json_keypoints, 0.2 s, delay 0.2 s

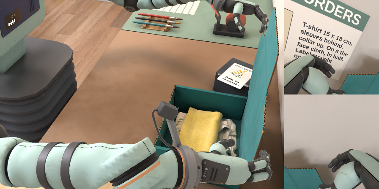R 721 -314 242, 33 87 -37, 94 -34 3, 40, tips 13 13 104, 18 66 105, 4 66 105. L 720 130 243, 32 -87 -37, -94 -34 -3, 40, tips 13 -13 104, 18 -66 105, 3 -66 105. Base. Camera 657 -693 642, -22 74 -63, 96 28 0
{"right": {"points": [681.4, -418.1, 286.8, 692.3, -303.7, 241.0, 748.8, -324.1, 243.0], "thumb": [12.8, 13.0, 104.3], "index": [17.8, 65.7, 105.2], "middle": [3.5, 65.8, 105.5]}, "left": {"points": [681.3, 234.4, 287.4, 691.9, 119.8, 241.9, 748.4, 140.1, 243.8], "thumb": [12.7, -13.0, 104.4], "index": [17.9, -65.5, 105.0], "middle": [3.4, -65.9, 105.1]}, "base": [0.0, 0.0, 0.000]}

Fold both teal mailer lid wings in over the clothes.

{"right": {"points": [699.2, -414.7, 280.0, 713.8, -297.8, 242.0, 769.9, -320.4, 242.3], "thumb": [13.1, 12.9, 104.4], "index": [17.7, 65.5, 105.1], "middle": [3.6, 65.9, 105.4]}, "left": {"points": [699.6, 231.3, 280.6, 713.8, 114.5, 242.5, 769.7, 136.6, 242.7], "thumb": [12.6, -13.1, 104.4], "index": [17.9, -66.2, 105.0], "middle": [3.4, -66.6, 104.9]}, "base": [0.1, 0.2, 0.000]}
